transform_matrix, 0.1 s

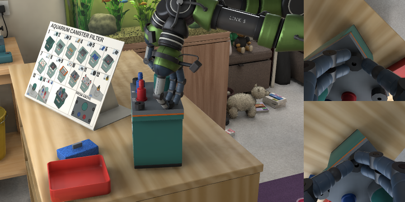R 638 -108 213, -8 11 -99, -84 52 13, 5, tips 0 -10 140, 12 8 143, -12 16 145. L 625 74 208, -3 -14 -99, 56 82 -13, 14, tips 0 18 144, 12 -13 146, -12 -13 145. Base. Camera 665 1129 672, 0 -92 -40, -100 0 -2
right matrix: -0.531 -0.843 -0.083 0.638 -0.846 0.521 0.114 -0.108 -0.053 0.130 -0.990 0.213; gripper: 0.005; thumb: 0.000 -0.010 0.140; index: 0.012 0.008 0.143; middle: -0.012 0.016 0.145
left matrix: -0.827 0.562 -0.030 0.625 0.560 0.817 -0.140 0.074 -0.054 -0.132 -0.990 0.208; gripper: 0.014; thumb: 0.000 0.018 0.144; index: 0.012 -0.013 0.146; middle: -0.012 -0.013 0.145
base: 0.000 0.000 0.000

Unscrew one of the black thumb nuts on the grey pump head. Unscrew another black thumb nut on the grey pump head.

right matrix: -0.010 -0.993 -0.122 0.638 -0.998 0.003 0.062 -0.104 -0.061 0.122 -0.991 0.211; gripper: 0.000; thumb: 0.000 0.019 0.122; index: 0.012 -0.014 0.131; middle: -0.012 -0.013 0.131
left matrix: -0.998 0.052 0.047 0.623 0.045 0.991 -0.127 0.074 -0.053 -0.124 -0.991 0.208; gripper: 0.000; thumb: 0.000 -0.010 0.130; index: 0.012 0.007 0.137; middle: -0.012 0.006 0.136
